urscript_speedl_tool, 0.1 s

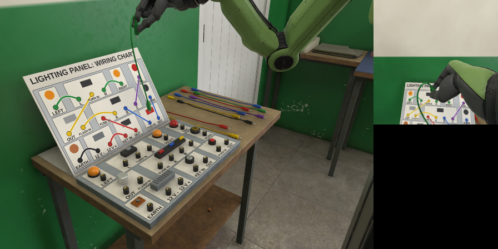R -123 123 779, -64 73 -23, -63 -32 71, 1, tips 16 36 125, 16 58 127, 7 45 63, -10 43 56. Camera 1332, 0 47 88, 100 -1 0

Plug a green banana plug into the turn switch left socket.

speedl(in_tool([0.115, -0.076, 0.110, 0.27, 0.40, 0.16]), a=5)
rq_move(255)
set_thumb([0.000, 0.000, 0.000])
set_index([0.000, 0.000, 0.000])
set_middle([0.000, 0.000, 0.000])
set_ring([0.000, 0.000, 0.000])
